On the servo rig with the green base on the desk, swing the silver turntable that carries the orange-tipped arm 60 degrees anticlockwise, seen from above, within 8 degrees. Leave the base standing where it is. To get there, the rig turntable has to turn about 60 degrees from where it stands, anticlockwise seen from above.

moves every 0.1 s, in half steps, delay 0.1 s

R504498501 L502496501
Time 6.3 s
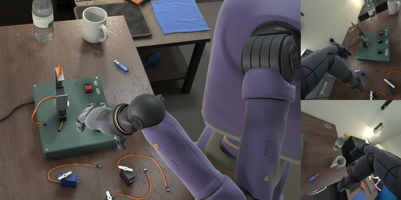C550 R517683507501600501412500547083t517489604i526592607m507592607e581634559 L503705389501600500588499453082t517511604i526408607m507408607e578693342

hold
L499498504502496501500
L493500506506492502500e496496499
L486502509508486501500e493494497
L479502511510482502500e489492496
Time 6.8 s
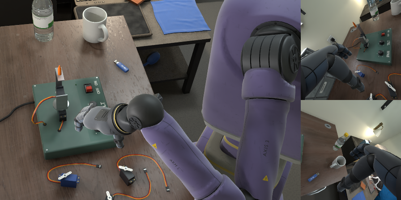C550 R517683507501600501412500547083t517489604i526592607m507592607e581634559 L501706390500600503591501458082t517511604i526408607m507408607e578693342

L473504515514478503500e486490497
L469506518518474503500e487490495
L466506521522472504500e484488496
L463508524526470506500e484488496
L460508525528470506500e483486495
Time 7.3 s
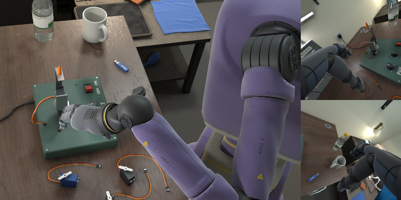C550 R517684507501600501412500547083t517489604i526592607m507592607e581634559 L491708396494598520598509482082t517511604i526408607m507408607e574690340

L462510526530470505500e483484495
L464510527533472504500e483484495
L468512528533474504500e480484496
L471512530533478504500e480484496
L478510530535480503500e482484497
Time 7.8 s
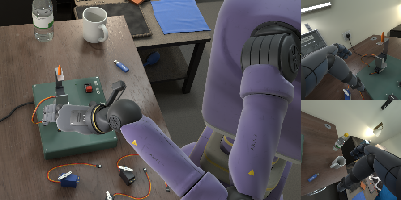C550 R517684507501600501412500547083t517489604i526592607m507592607e581634559 L480712404483588545598514511082t517511604i526408607m507408607e570686339

L485510528536484501500e484486498
L489512528534488500500e482484497
L494512526530490499500e482482497
L499510523527494498500e483486500
L503510520525496497500e487490499
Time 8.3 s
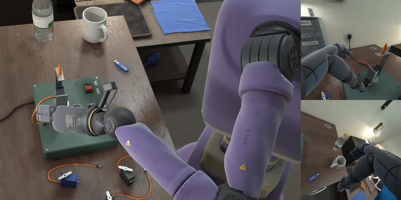C550 R517683507501600501412500547083t517489604i526592607m507592607e581634559 L477715411477571566597508525082t517511604i526408607m507408607e566682338

L503510519523498496500e487490499
L505508515519498495500e489492500
L506506511515500495500e491494501
L506502507510500497500e494494500
L505500504e494496500
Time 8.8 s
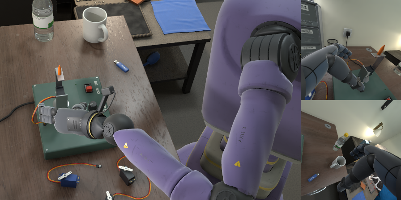C550 R517683507501600501412500547083t517489604i526592607m507592607e581634559 L477718415478561577596500527082t517511604i526408607m507408607e564680338

hold
L504496501500500500500
hold
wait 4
L504494500
hold
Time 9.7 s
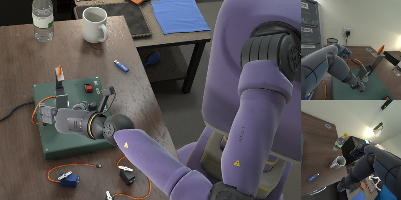C550 R517683507501600501412500547083t517489604i526592607m507592607e581634559 L477718415478560577596500527082t517511604i526408607m507408607e564680338

hold
L504496501
hold
L503506503t500490501i500511500m500511500
L502526505t500489501i500512500m500512500
L500544515500498500500t500487501i500512500m500512500
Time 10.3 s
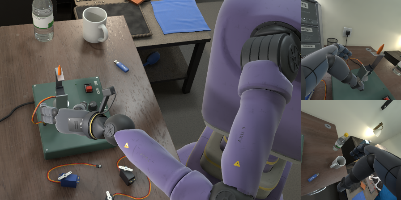C550 R517683507501600501412500547083t517489604i526592607m507592607e581634559 L478720416478560577596500527072t517504606i526416607m507416607e564682339

L497552531500496500500t500490500i500511500m500511500
L491542544t500491501i500506500m500503500
L490524548t500496500i500503500m500503500
L492508542t500490500i500507500m500503500
L494500536t501478497i500516497m500508499
